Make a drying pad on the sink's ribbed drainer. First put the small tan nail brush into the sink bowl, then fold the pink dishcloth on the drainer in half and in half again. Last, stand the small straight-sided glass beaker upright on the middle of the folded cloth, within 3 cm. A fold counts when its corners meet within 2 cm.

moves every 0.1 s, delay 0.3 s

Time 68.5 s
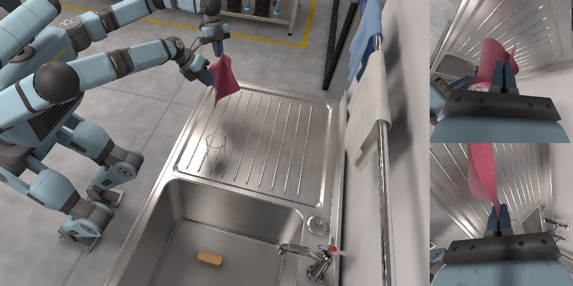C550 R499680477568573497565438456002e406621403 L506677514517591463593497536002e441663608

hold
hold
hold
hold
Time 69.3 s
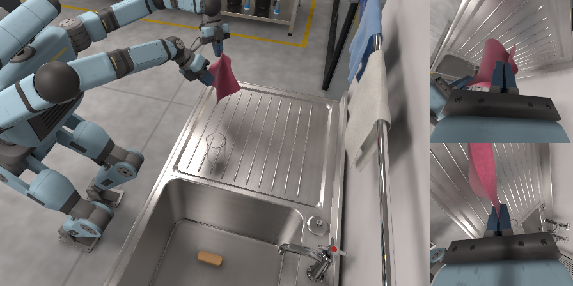C550 R499680477568573497565438456002e406621403 L506677514517591463593497536002e441663608

hold
hold
hold
hold
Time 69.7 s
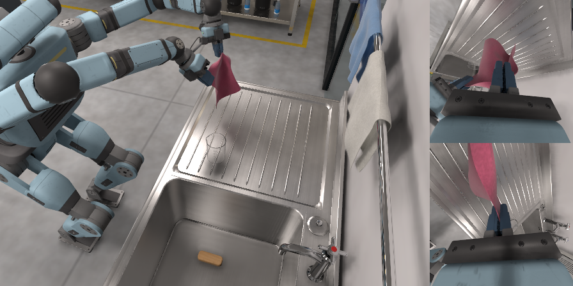C550 R499680477568573497565438456002e406621403 L506677514517591463593497536002e441663608

hold
hold
hold
R498503500501503499500 L498505503505504502500
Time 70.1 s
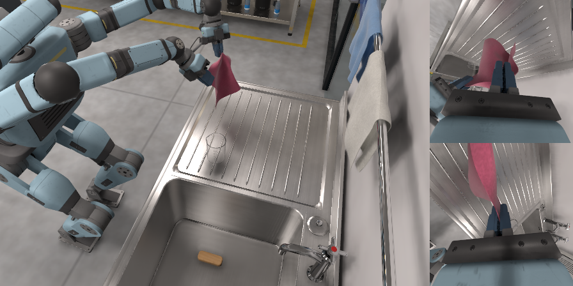C550 R499680477568573497565438456002e406621403 L506677514517591463593497536002e441663608

R495506500503506499500e498496504 L495511504510509503500
R494508500503507499500 L495513504511510503500
R495508500503507500500 L495512504511510503500
R495508500504508500500 L495512504512511503500
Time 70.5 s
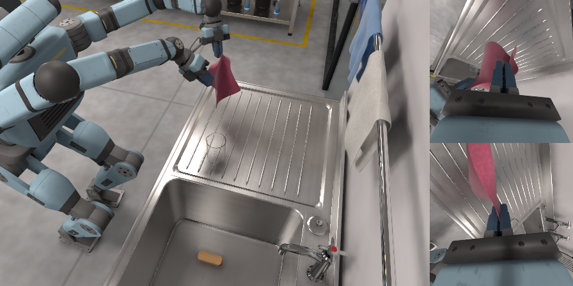C550 R498681478568573496564438454002e406621404 L506679514514593466595497531002e441663607

R495508500504508499500 L495513504512511503500
R494507500503507499500 L495513504512510503500
R494507500503507499500 L495512505511509503500
R497504499503505499500 L498507504507506502500
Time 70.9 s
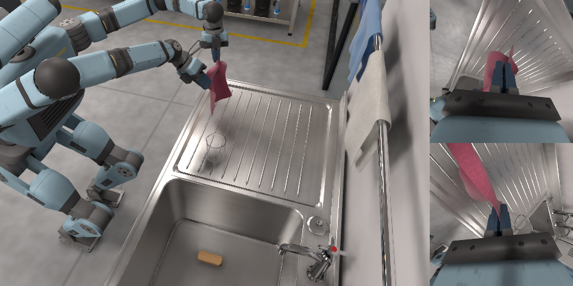C550 R496684478567573492558441444002e406620406 L503684516505598481599497513002e443663604

L500503502
hold
hold
hold
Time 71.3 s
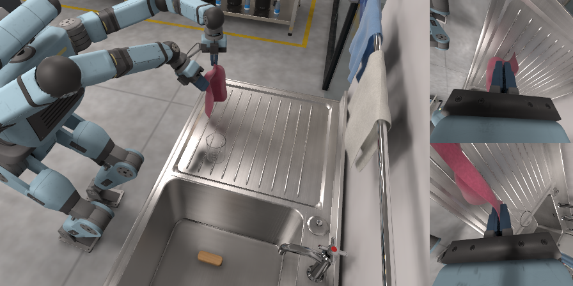C550 R494687478567573489553442439002e406620408 L501688517500600492600500501002e445663601

hold
hold
hold
hold
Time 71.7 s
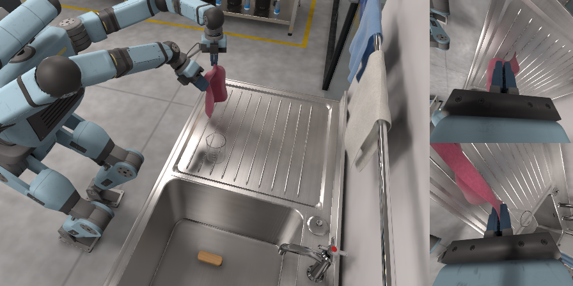C550 R494687478567573489553442439002e406620408 L501688517500600492600500501002e445663601

hold
hold
hold
hold
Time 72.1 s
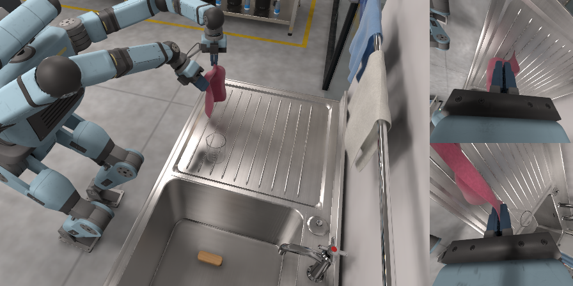C550 R494687478567573489553442439002e406620408 L501688517500600492600500501002e445663601

hold
hold
hold
hold
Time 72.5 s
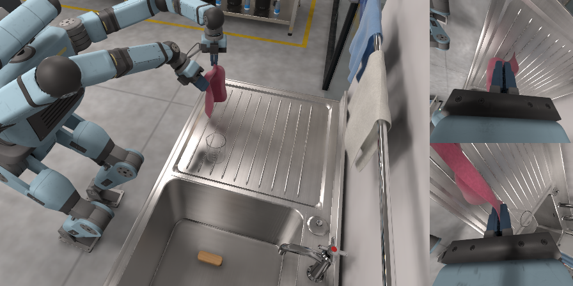C550 R494687478567573489553442439002e406620408 L501688517500600492600500501002e445663601

hold
R502503498 L502508502501498500500
R503507498500500500500 L503513501
R505509497500499500500 L506515501501498500500
R506509496500499499500 L507515500501497500500
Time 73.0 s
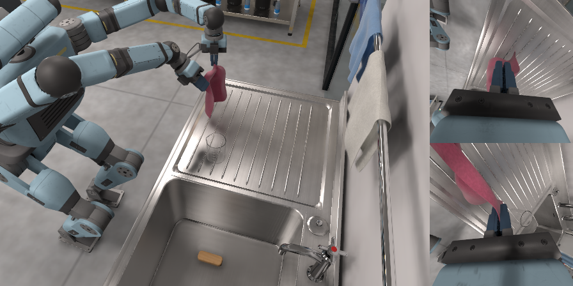C550 R494687478567573489553442439002e406620408 L501688517500600492600500501002e445663601

R507509496 L507515500e502501497
R507509496500500499500 L508514500502498500500
R509508496 L510513500501497500500
R511508495e506513494 L511513499500496500500
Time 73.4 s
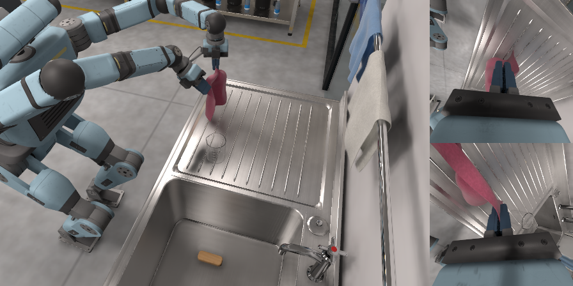C550 R496691478567574489555441440002e407623408 L503693516500600492600500503002e446665600

R512508494e509519490 L513512499500496500500
R514508493 L515512498500496500500
R516508493 L516512497500496499500
R517508493 L518512498500496499500
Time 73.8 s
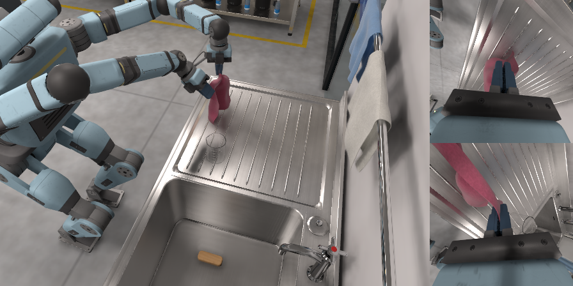C550 R499696477567573488555440441002e410628409 L507698515500600491600500506002e447666598

R518508492 L520511497500496500500
R519508492 L520511496501496500500
R512505493 L513508499
R504500496
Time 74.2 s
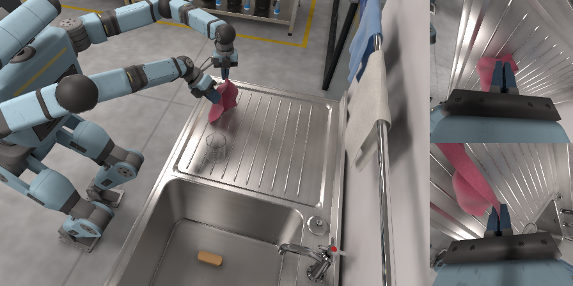C550 R506700475567573488555441441002e413635408 L513703513501599489600500510002e450668595

L501500503501498499500
hold
hold
hold
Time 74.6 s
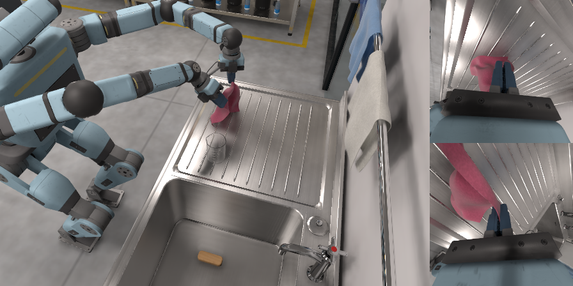C550 R511703473567573488555441441002e414639409 L519705511501599489599501512002e452669591

L501502503
hold
hold
R505501496501500500500 L506504500500497500500
R511504493 L513507496500496500500
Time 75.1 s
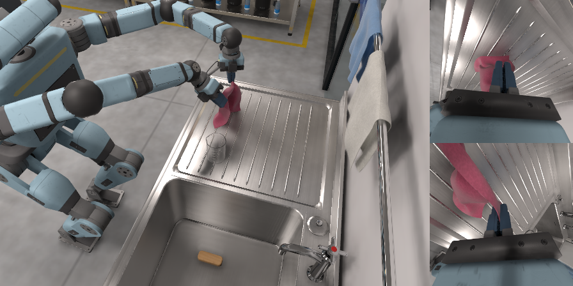C550 R511703473567573488555440441002e414639409 L518705511501599489599500512002e452669591

R515507491500499499500 L516510493500495500500
R515508490 L517510493500495500500e506500486
R514507492500499499500 L516509494500495500500
R513506492 L516508493499495499500
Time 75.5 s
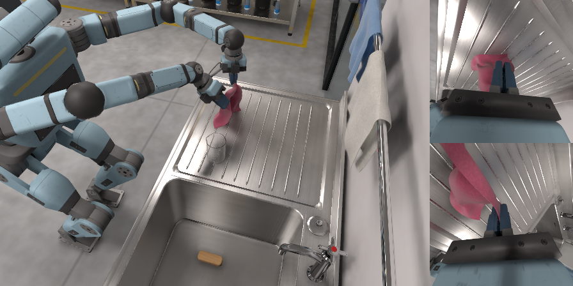C550 R514704472567574488556441442002e415641409 L522707509502599488599500515002e453670589

R513507492500499499500e505518495 L516509493499495499500
R514508492e505521494 L515509493499495499500
R514509491500500500500 L515509494499494499500
R513508492500499500500 L515508494499494500500
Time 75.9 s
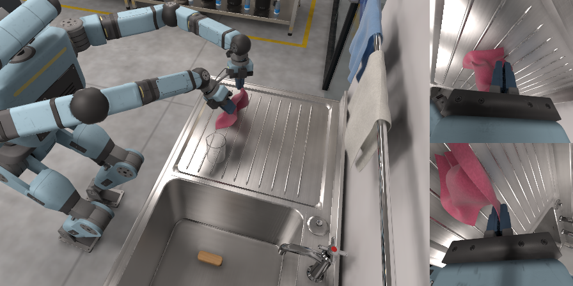C550 R520708469567573489557440444002e417646410 L528710505503599486598500521002e455670582

R512507493499499499500 L514508494499495500500
R512508492 L514509493500495499500
R509506494500499499500 L510506496500496499500
hold
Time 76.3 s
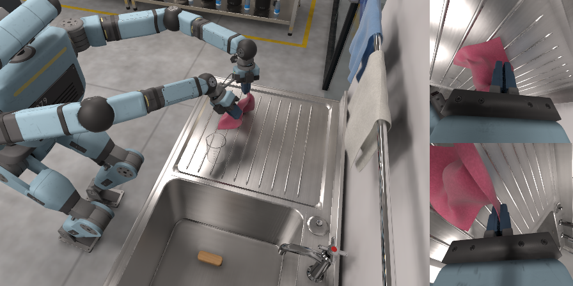C550 R526712466567574489558439446002e418654410 L535713502504599484596501527002e458672576

R500499498
hold
L501501501
hold
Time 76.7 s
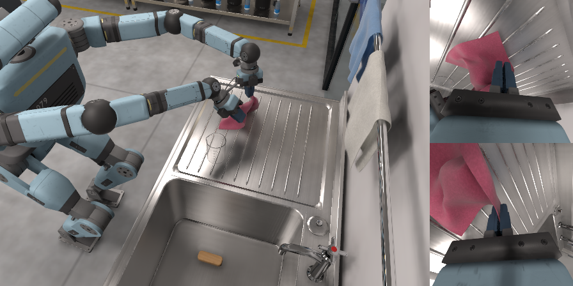C550 R529714464567573489558439447002e419658411 L538715500505598483595500530002e459674572

R499502500500502500500 L501504502500500500500
R495506501499504500500 L502507502499501500500
R493509502499504499500 L502510502499501500500
R494509502499504499500e500504500 L502511502500501500500
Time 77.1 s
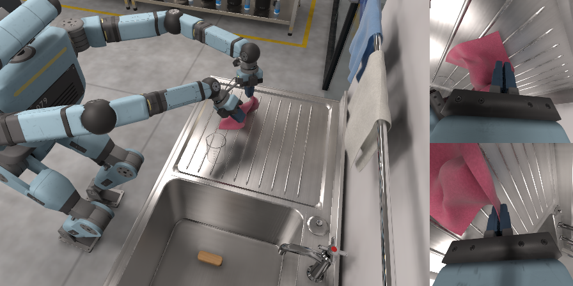C550 R529714464567573489558439447002e419658411 L538716500505598483596500530002e459674572

R493509501499504500500e501507499 L502511502500502500500
R493509502499504500500e501507500 L502511502499502500500
R493509502499505500500e500506501 L501511502499501499500
R493509501499505500500 L502511503500501499500
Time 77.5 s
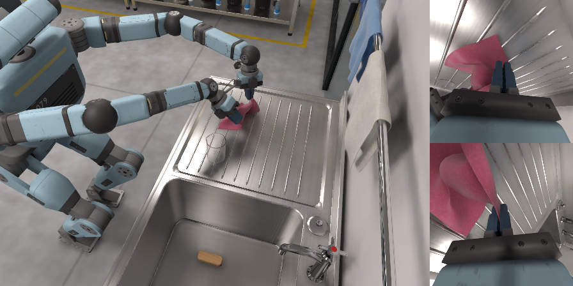C550 R526718465566573483555438445002e419659413 L538719500505598481597500525002e459676573

R495506500 L502508502
L501504502500499500500
R499500499501501499500
hold
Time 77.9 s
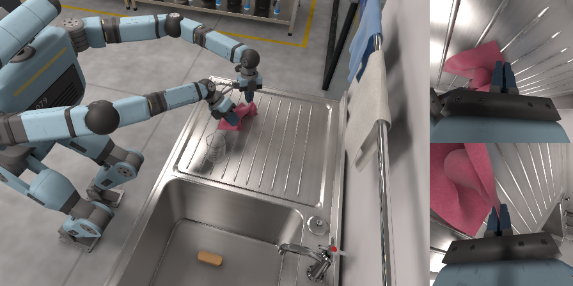C550 R523722467564574478553437443002e419662414 L538724500504598480598500521002e458678573

hold
R506496495500499499500 L509497498500498500500
R513492491499498498500 L516493494498498499500
R514492489499498498500 L518494492498497498500
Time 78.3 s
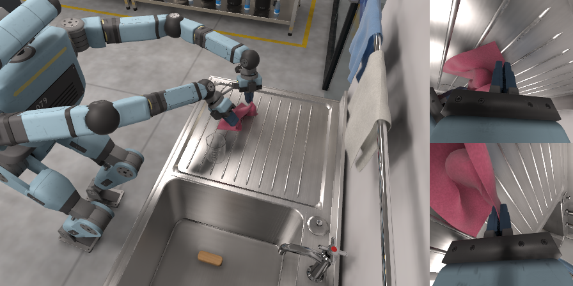C550 R523722467564573477552437443002e419662414 L538724500504598479598500521002e458679573

R513494490500497498500 L516497492498497498500
R512496490500497498500 L515498493498497498500e503498485
R511498490499498498500 L515500493498497498500e503497485
R509500491499498498500 L514502493498497498500
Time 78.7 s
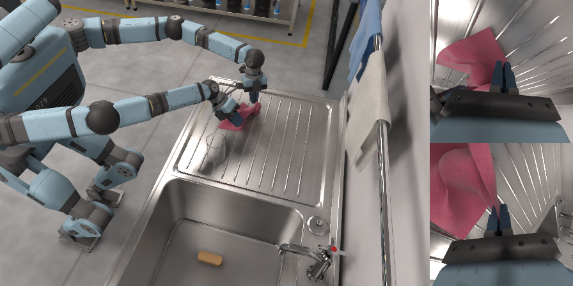C550 R528720464565572478553435445002e420663415 L544721497506597476598500522002e460678568

R508502491499497498500 L513506494498497498500
R508505491499497499500 L512509493498497498500
R507509491499497499500 L511512494498497498500
R506511491 L510515494498497497500
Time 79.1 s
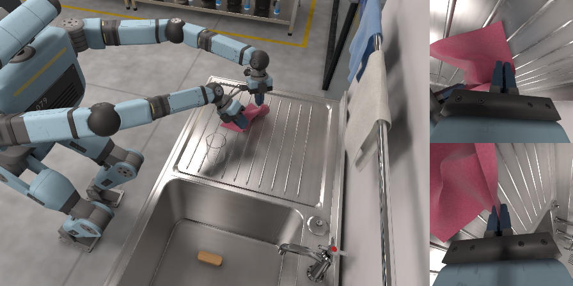C550 R532720460567571479554433449002e420665416 L549721493508596472597498523002e461678561

R505511491500498499500 L509516494
R503508495500498499500 L507511498499497499500
hold
R499499498
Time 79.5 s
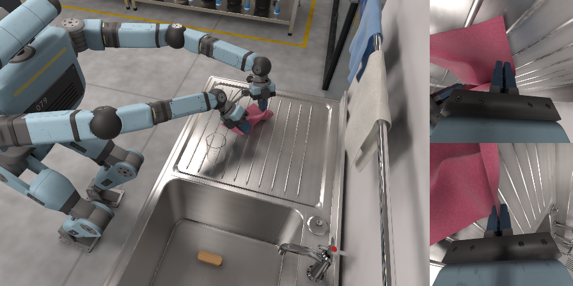C550 R535724457568570480556432452002e420669416 L553727489512594469597496524002e462681556

hold
hold
R494500502500502499500 L500501504501499500500
R489500507500504500500 L498501506501500500500
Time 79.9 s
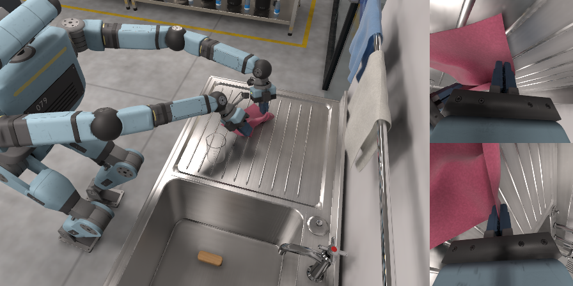C550 R536725456569570481556432453002e420671416 L553728488512594467597496525002e462682554

R487499509500505500500 L497501507500500501500
R487500508500505500500 L497501506500500501500
R487501508500505500500e499500496 L497501506500500501500
R486501508500505500500e500501496 L497501506500500501500
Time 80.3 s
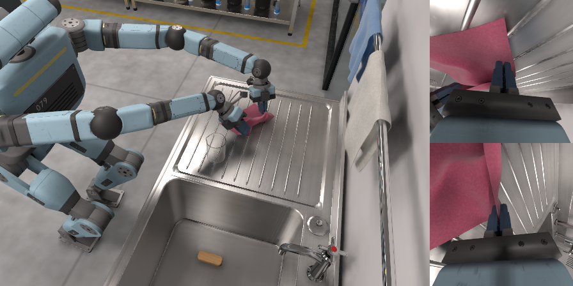C550 R533725459568570478555432451002e420670416 L552728489511594467597496523002e461683555

R486501509500504500500 L497501506500501501500
R487500508500504500500 L498501506500500501500
R491500505500503500500 L500501505
L502501503501498500500
